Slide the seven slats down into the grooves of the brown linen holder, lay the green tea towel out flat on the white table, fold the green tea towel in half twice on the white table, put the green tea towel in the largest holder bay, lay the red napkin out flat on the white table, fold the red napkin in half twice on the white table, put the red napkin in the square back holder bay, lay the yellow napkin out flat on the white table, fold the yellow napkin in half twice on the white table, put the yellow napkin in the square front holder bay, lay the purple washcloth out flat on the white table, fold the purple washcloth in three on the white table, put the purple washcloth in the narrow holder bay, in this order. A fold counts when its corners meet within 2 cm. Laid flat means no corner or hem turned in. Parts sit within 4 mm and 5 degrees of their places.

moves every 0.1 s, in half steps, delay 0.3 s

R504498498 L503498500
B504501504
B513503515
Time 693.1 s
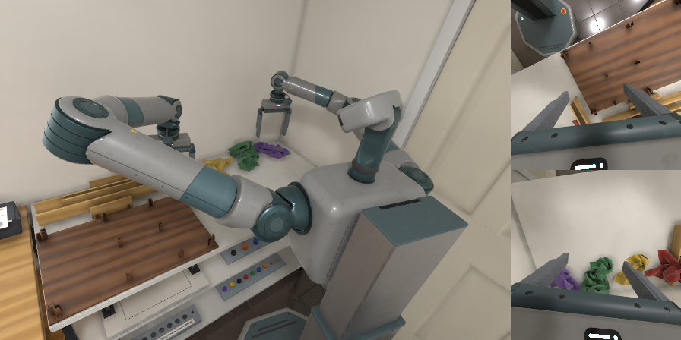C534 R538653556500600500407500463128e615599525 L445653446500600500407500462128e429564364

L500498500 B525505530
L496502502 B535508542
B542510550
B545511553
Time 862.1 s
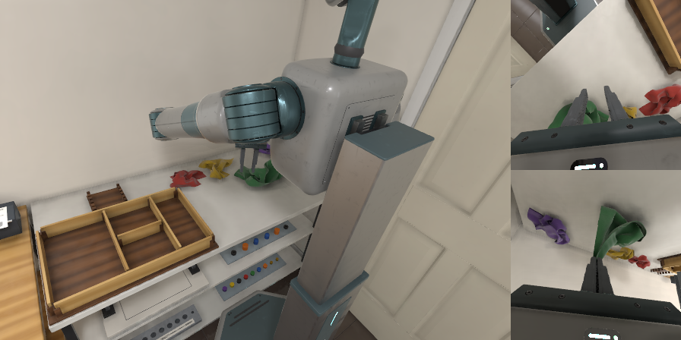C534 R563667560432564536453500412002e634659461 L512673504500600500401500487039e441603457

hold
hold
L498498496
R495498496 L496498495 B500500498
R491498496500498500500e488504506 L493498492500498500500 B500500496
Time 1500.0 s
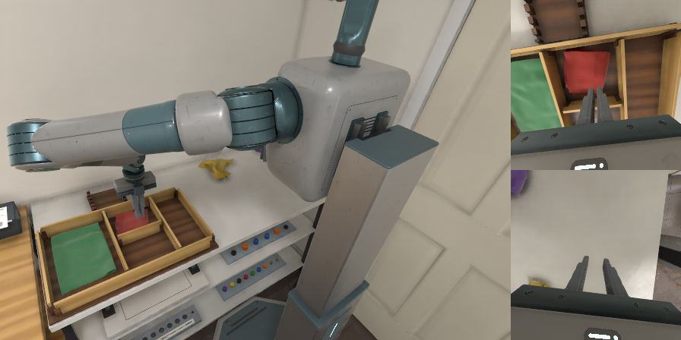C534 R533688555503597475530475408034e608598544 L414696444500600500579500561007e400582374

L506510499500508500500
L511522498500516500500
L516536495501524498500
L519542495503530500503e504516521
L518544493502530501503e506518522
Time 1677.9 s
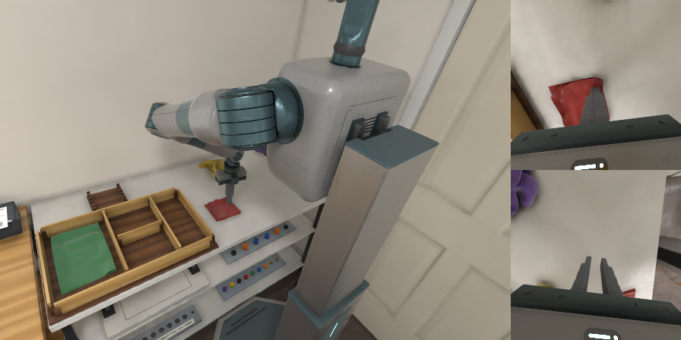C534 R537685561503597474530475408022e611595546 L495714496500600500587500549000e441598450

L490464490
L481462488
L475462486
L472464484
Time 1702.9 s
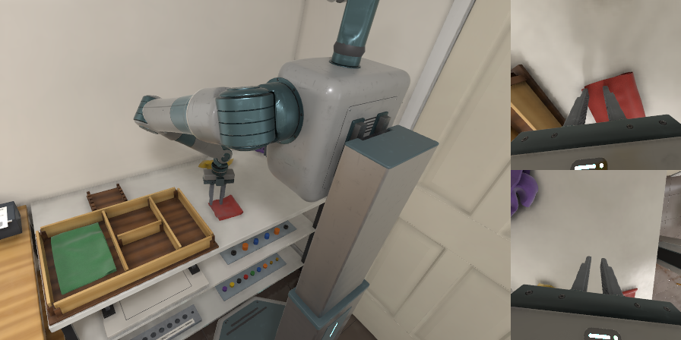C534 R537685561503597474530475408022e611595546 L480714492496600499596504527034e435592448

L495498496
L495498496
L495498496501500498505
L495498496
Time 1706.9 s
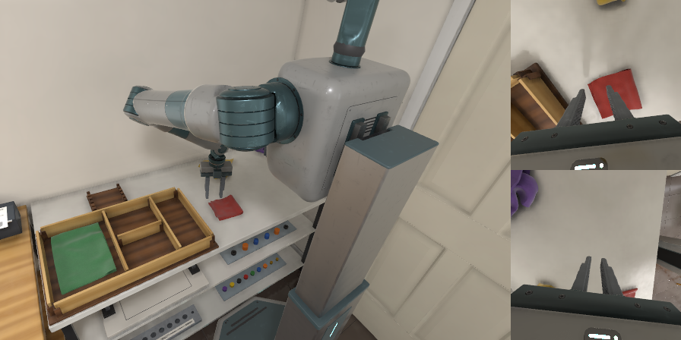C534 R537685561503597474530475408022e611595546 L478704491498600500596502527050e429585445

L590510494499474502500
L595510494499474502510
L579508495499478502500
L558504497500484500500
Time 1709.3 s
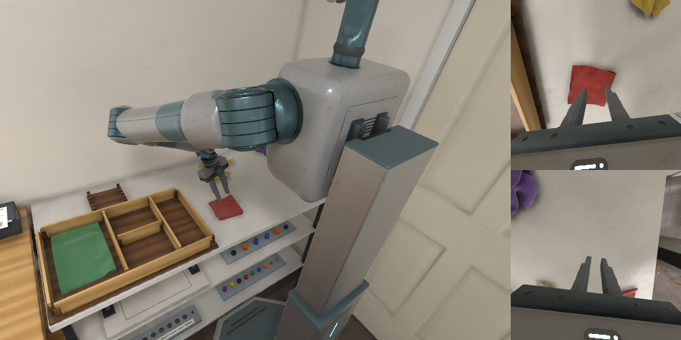C534 R537685561503597474530475408022e611595546 L489701490535594502557477579041e421595430

L477502500487472470500
L478504499487472470500
L476502499486470472500
L478502499486472472500
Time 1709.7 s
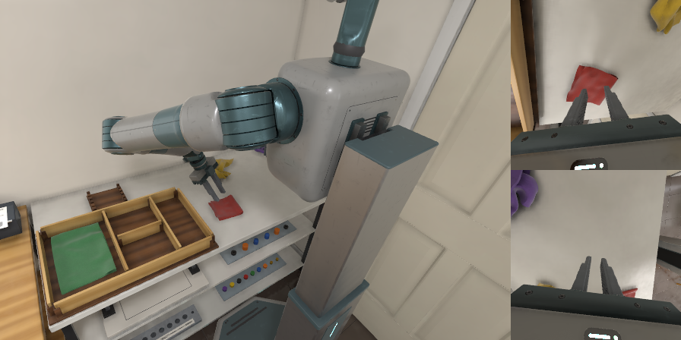C534 R537685561503597474530475408022e611595546 L485702490551586502540475588040e419600423

L480500500488474473500
L484500501491480478500
L487500500494484485500
hold
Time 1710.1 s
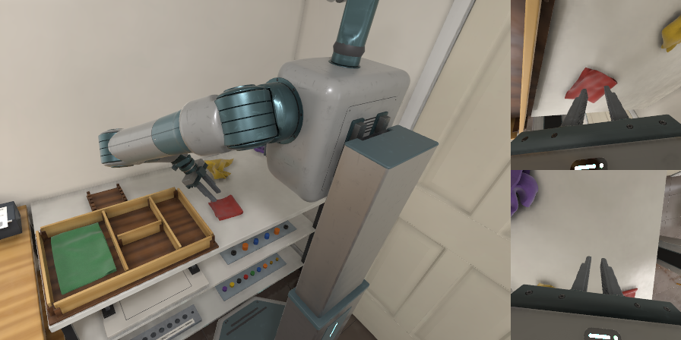C534 R537685561503597474530475408022e611595546 L481702490564577505520477595040e420606417

L497498498498496496500
hold
L501498498
hold
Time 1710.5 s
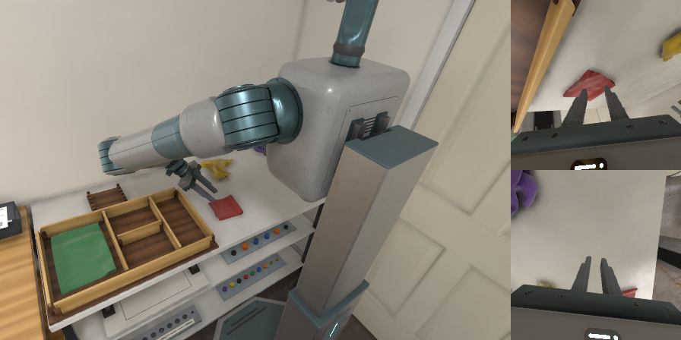C534 R537685561503597474530475408022e611595546 L479703491570571508510480597040e421610414

hold
hold
hold
L501498498
hold
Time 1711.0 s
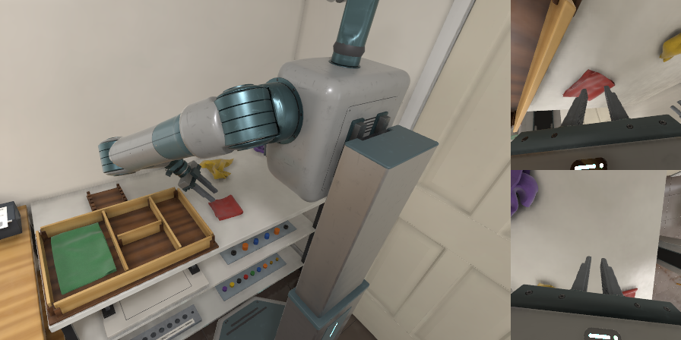C534 R537685561503597474530475408022e611595546 L479703491570571507510480597040e421610414

hold
L504498498502504504505
L508498496504508508500
L514498495506514515500
L519498495510520520503e497472530
L522496497511526526500
L524496498514528528503
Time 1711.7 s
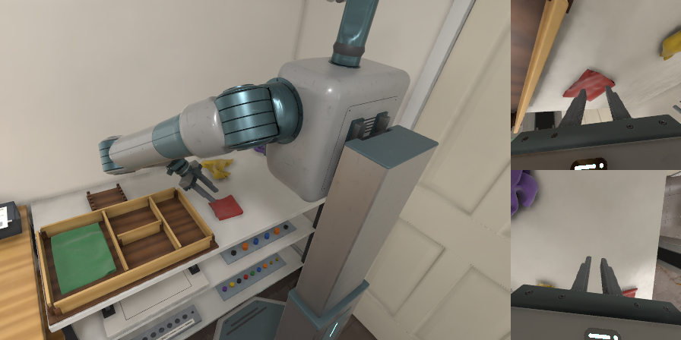C534 R537685561503597474530475408022e611595546 L480703491568573507513479597045e421610414

L525496497513530530500
L526496495513530530504
L525494497513530530500
L524494495513530530503
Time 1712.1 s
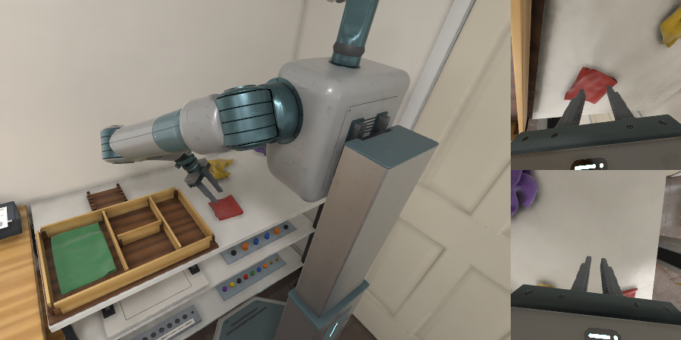C534 R537685561503597474530475408022e611595546 L484703491558582502530476592051e420604419

L522494497514530531500
L524496498514528531504
L526494499514528528500
L526496499513530530500e529470557
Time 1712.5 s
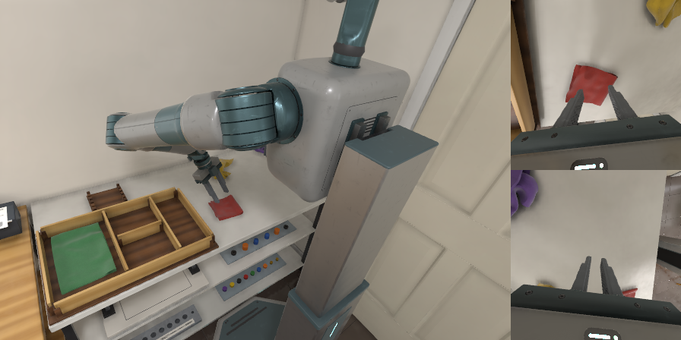C534 R537685561503597474530475408022e611595546 L488702490543590500550477584058e421598427

L525500497510530530500e538474562
L527506498507532530500
L530512497503530530500
L531518496501530531504
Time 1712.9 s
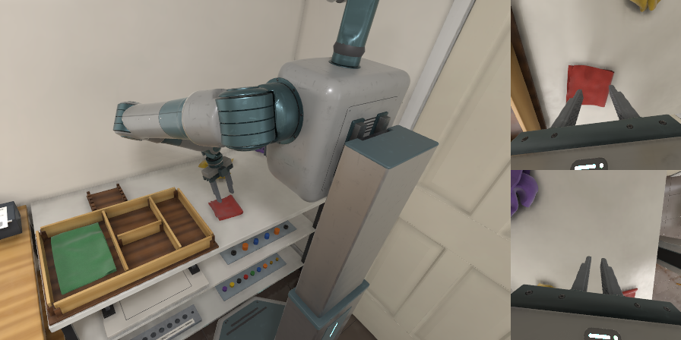C534 R537685561503597474530475408022e611595546 L492702491526596501567481572062e424593435

L531520496500528530500
L528520496499526527500
L522518497500520520500
L515520497499514514504
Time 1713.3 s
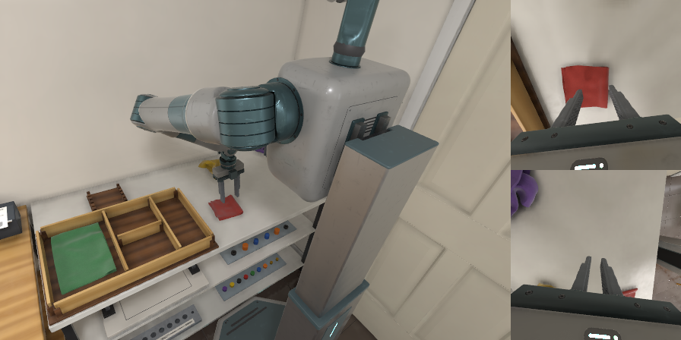C534 R537685561503597474530475408022e611595546 L497704491509600500581493558062e433591446

L507518498500508507497
L502518497
L500518497
L500520497
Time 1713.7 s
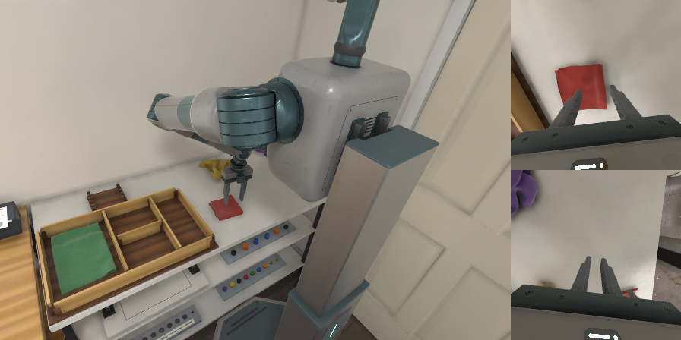C534 R537685561503597474530475408022e611595546 L501708490497600498587503549063e442592454

L500520497
L500518497
L502516497
L500514497500500500497
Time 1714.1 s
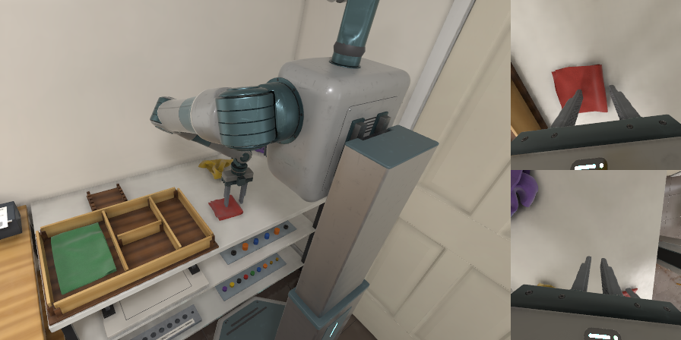C534 R537685561503597474530475408022e611595546 L500712490497600498588504548063e444594454

L500512497
L498508496500500500496
L496504495
L495504494499500502496
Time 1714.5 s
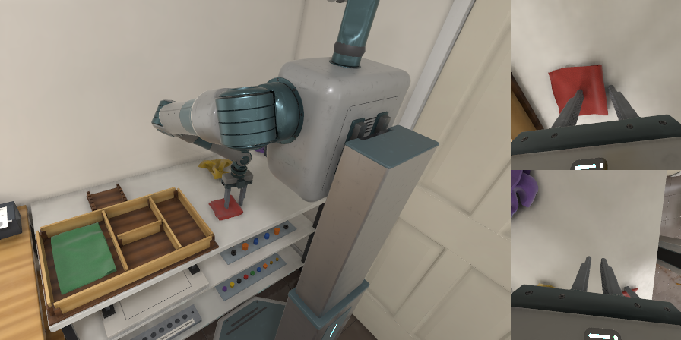C534 R537685561503597474530475408022e611595546 L501715490497600498588504548060e445597454

L493504492
L490504493499500502497
hold
L489504492500500503496
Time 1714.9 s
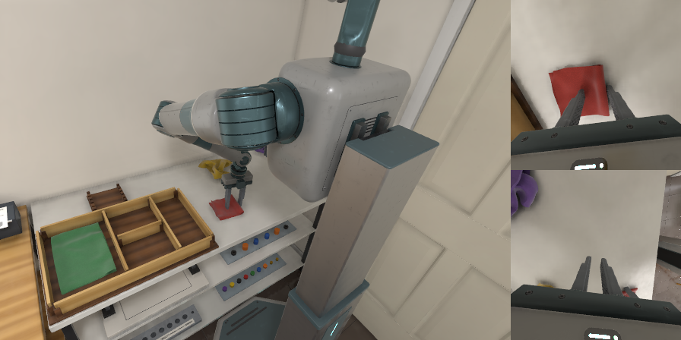C534 R537685561503597474530475408022e611595546 L501715490497600498588504548053e445597454

hold
L492504491498498503496
L490504493
L490504493498500503496
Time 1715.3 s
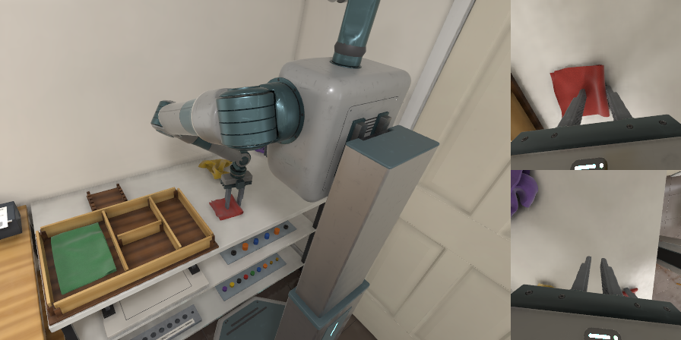C534 R537685561503597474529475408022e611595546 L500715490497600499588503548047e445597453

L489504492
L489504492499500504497
L487504490
L489504492498498503496
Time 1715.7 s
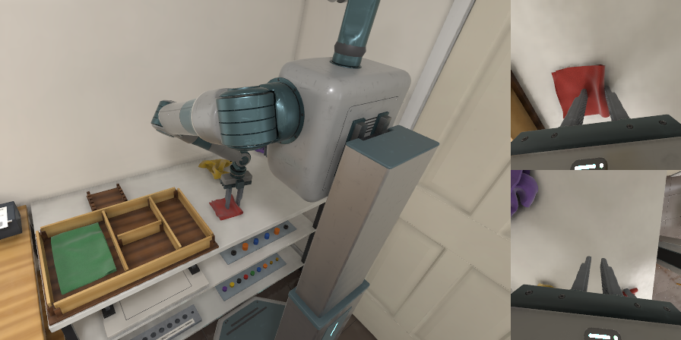C534 R537685561503597474530475408022e611595546 L499715490496600498588504548040e445597453

L489504492
L489504492498500503497
hold
hold
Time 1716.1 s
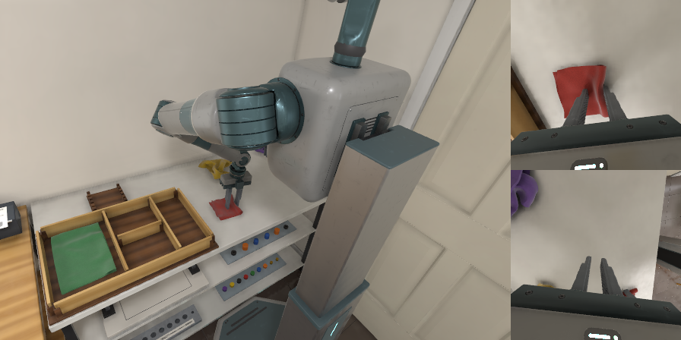C534 R537685561503597474530475408022e611595546 L499715490495600498588505548035e445597453

L490504493
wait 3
L490504493498498503496
hold
L490504490499498504494
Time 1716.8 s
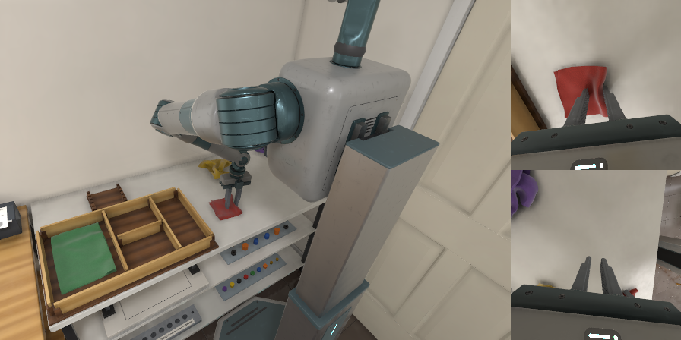C534 R537685561503597474530475408022e611595546 L498715489495600498588505548033e445597453

L490504490498500506500
L492502491498500506497
L490502490
L489502492498500503496
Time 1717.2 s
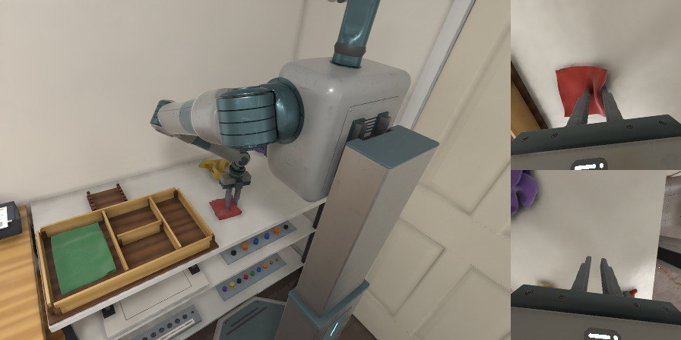C534 R537685561503597474530475408022e611595546 L498715489494600497587506548027e445597453

L489504492498500503500
L490502493498500503497
hold
L493502492498500503497
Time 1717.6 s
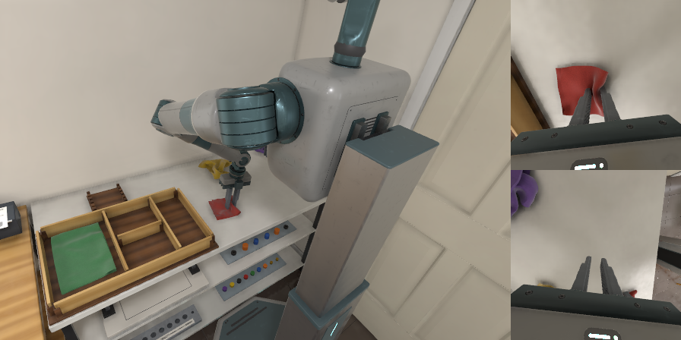C534 R537685561503597474530475408022e611595546 L497715489493600497587508548022e445596454

L492502491
L493502492499500502497
L492502491
L493502492500500503497
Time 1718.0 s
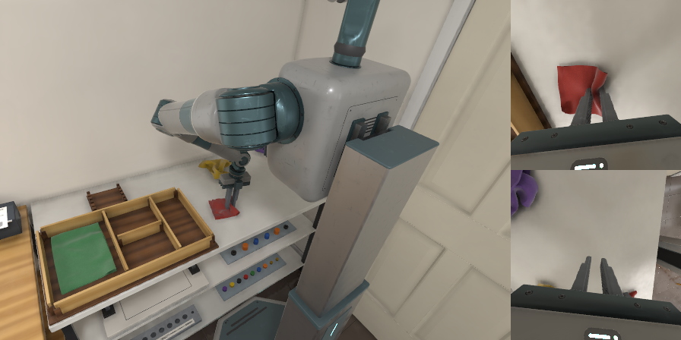C534 R537685561503597474530475408022e611595546 L497715488492600496587509548018e445596454

hold
L494500495499500502496
L492500494
hold
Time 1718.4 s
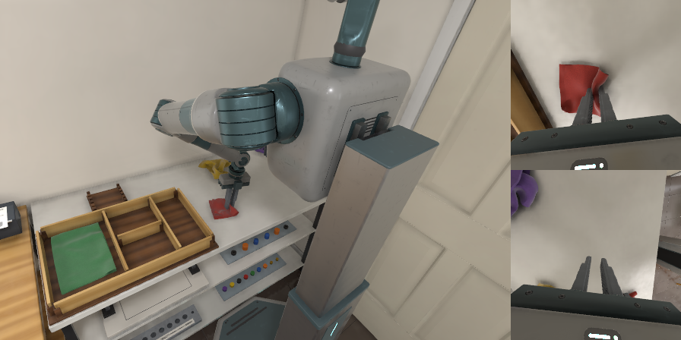C534 R537685561503597474530475408022e611595546 L496715488492600496587509548014e445596454

hold
hold
L498500496500500500504
hold
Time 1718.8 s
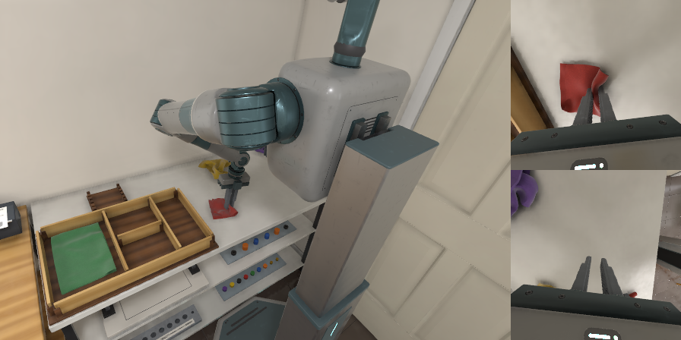C534 R537685561503597474530475408022e611595546 L495715487491600495587510548013e445596454

L498498496500500500490
hold
L500498497500500500494
L500498497500500500494
L498494499501500498494
L497488498
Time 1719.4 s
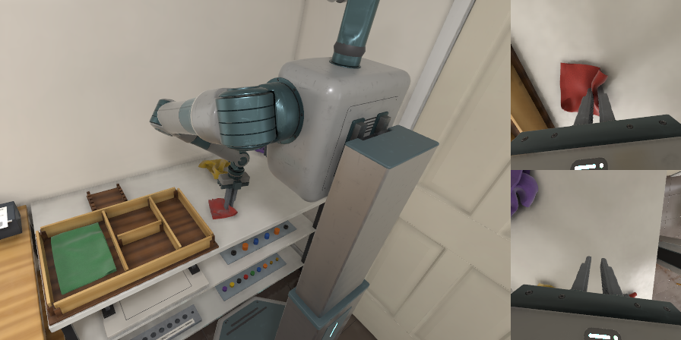C534 R537685561503597474530475408022e611595546 L495715487491599495587510548011e444596453

L497482498502500497500
L498476496504500495500
L496474495504500495500e481478495
L496472495
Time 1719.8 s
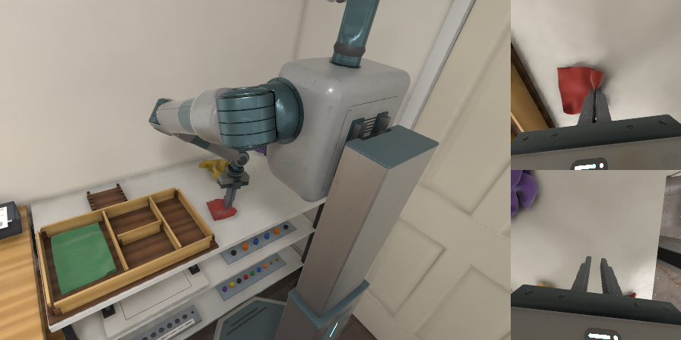C534 R537685561503597474530475408022e611595546 L495714487492600495587509548003e444596453

L495470494
L492470494
L490470493498500503500
L490472493496500505500
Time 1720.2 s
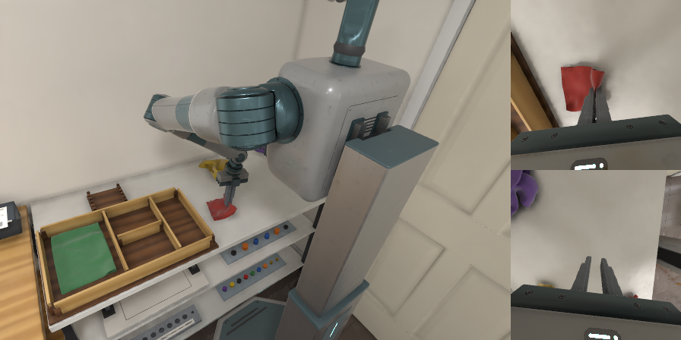C534 R537685561503597474530475408022e611595546 L494710487494600497588507548003e441592452

L492474494
L494478495498500503500
L496486495
L498492496
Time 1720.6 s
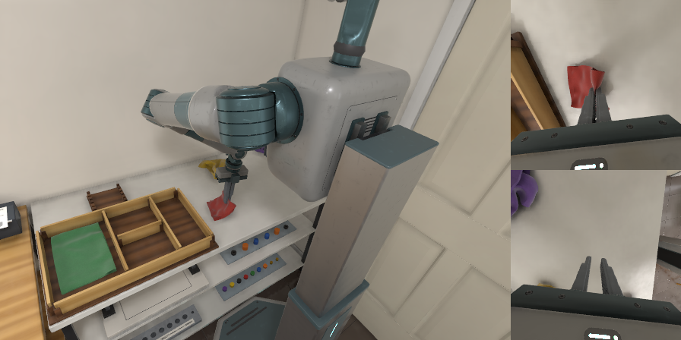C534 R537685561503597474530475408022e611595546 L493705486493600496587508548003e439589453

hold
hold
hold
R492496494498498503500 L498494496
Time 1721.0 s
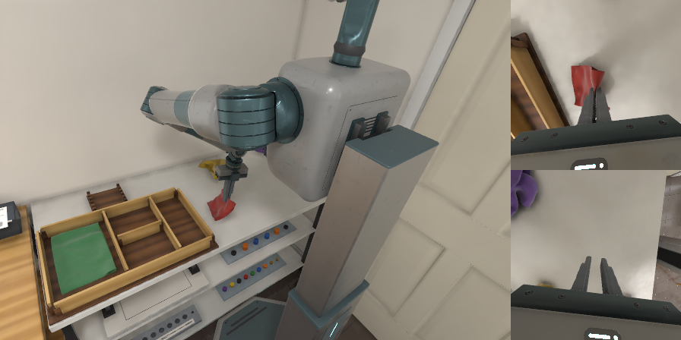C534 R537685561503597474530475408022e611595546 L492703486491600495587510548003e439587453

R481496488496496509500 L495490496
R466496479491490516500 L492482494
R451494472487486523500 L489476492
R440492467483484529500 L487472490
R434492462480484533500 L486470489
R431492462479484534500e473524492 L484468488
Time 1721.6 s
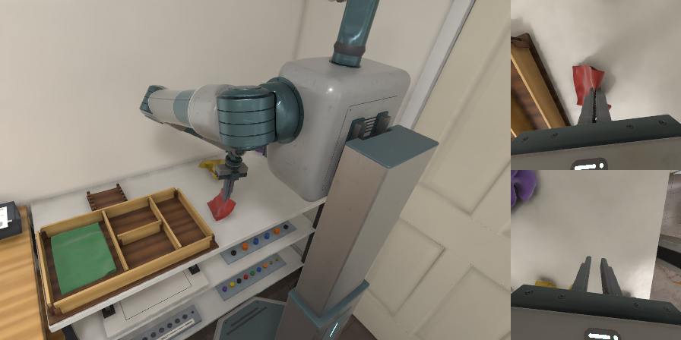C534 R535685559499596472533474409022e610595546 L491702486491600495587510548003e438586453

R429490461480482535500 L484464488500504500500
R429490461480482535500 L487460487501508498500
R432490458480482535500 L491458486500514497500
R430492457482484534500 L491456486501518496500
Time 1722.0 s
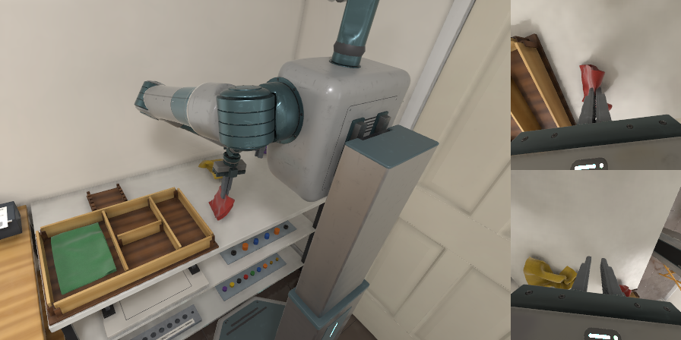C534 R524684554486591461546471416022e607599544 L489697484491600495587510548003e435582452

R431494455482486534500 L492454484502522494500
R429498451485488533500 L494454485502524494500
R429502448486490535500 L495454486501524496500
R427506444487490533500e457540474 L497456488499524494500
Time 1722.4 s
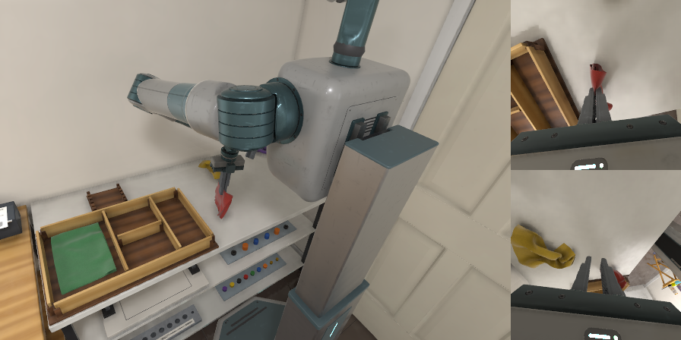C534 R512683547474582448560472425022e602604542 L487690483492600496590508542003e431576450

R427506444489492534500e452540474 L498456489499526494500e488458496
R427506444489492534500e450540470 L500458490501526496500
R425506443489492534500e447542467 L502460491501528496500
R427508441490492533500e442544463 L503462490500528497500
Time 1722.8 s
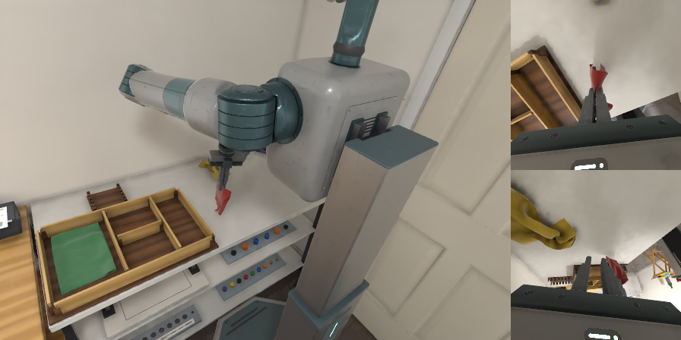C534 R502683540464572440569477432022e596611538 L486684481495600498595506531003e427570448

R427506444490494533500e436542461 L502462491500528497500
R431506445489494532500e433538459 L502460491500528497500
R436504449490494530500 L500460490501526496500
R448502456492496524500 L501460488501526496500
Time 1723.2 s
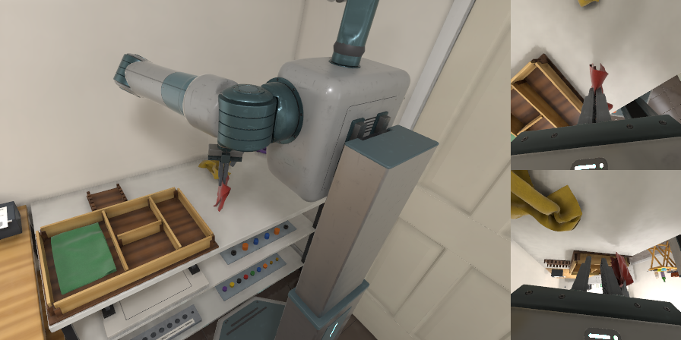C534 R488685530454557432577488437022e588618533 L486676479497600499599503513003e425563447

R463500466494496518500 L502462491502524497500
R480500480 L502470491501520498500
R490498490 L502478494500514500500
L502488497498508499500
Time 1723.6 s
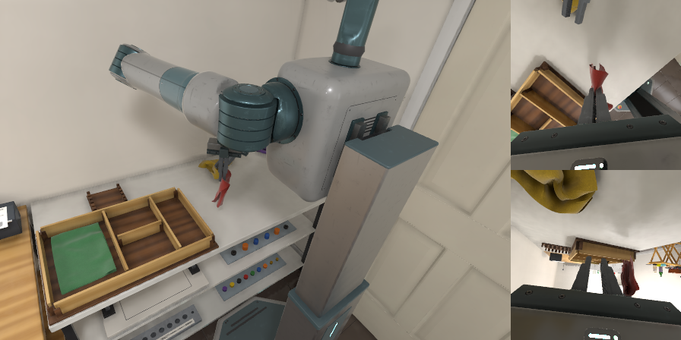C534 R477686521448544427581498441022e579624527 L487670478499600500600501498003e423557446

L502494497
L501498498500502500500
hold
hold
